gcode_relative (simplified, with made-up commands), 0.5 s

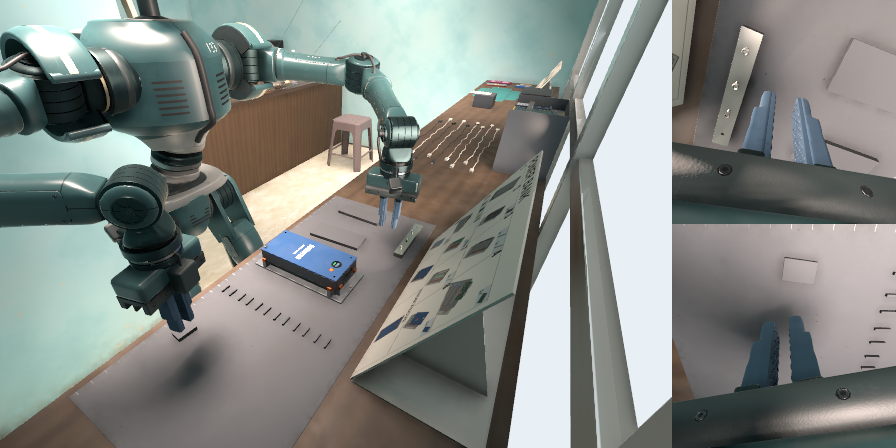R 386 -303 74, 0 0 -100, -26 97 0, 11. L 533 142 60, 0 -1 -100, -99 -16 0, 17. Base. Camera 754 -465 462, -43 72 -54, 85 52 2

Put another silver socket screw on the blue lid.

T2 G91 G1 X34.8 Y42.0 Z-12.2 A0.0 B-0.1 C34.9 S16.7
